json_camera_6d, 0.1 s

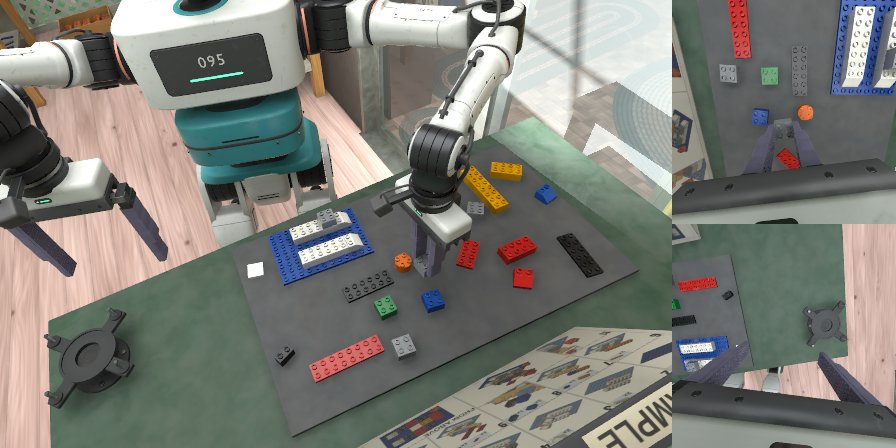R -326 50 626, 11 63 77, -99 16 0, 128. L 162 67 762, 11 63 77, -50 -63 59, 31. Base. Camera 718, -10 -63 -77
{"right": {"position": [-0.326, 0.050, 0.626], "rotation": [0.125, 0.762, -0.636, -0.987, 0.163, 0.002], "gripper": 0.128}, "left": {"position": [0.162, 0.067, 0.762], "rotation": [-0.861, 0.447, -0.242, -0.495, -0.634, 0.594], "gripper": 0.031}, "base": [0.000, 0.000, 0.000]}

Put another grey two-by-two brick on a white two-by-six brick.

{"right": {"position": [-0.326, 0.050, 0.627], "rotation": [0.124, 0.762, -0.636, -0.987, 0.163, 0.002], "gripper": 0.128}, "left": {"position": [0.101, 0.049, 0.785], "rotation": [-0.891, 0.403, -0.209, -0.442, -0.666, 0.601], "gripper": 0.021}, "base": [0.000, 0.000, 0.000]}
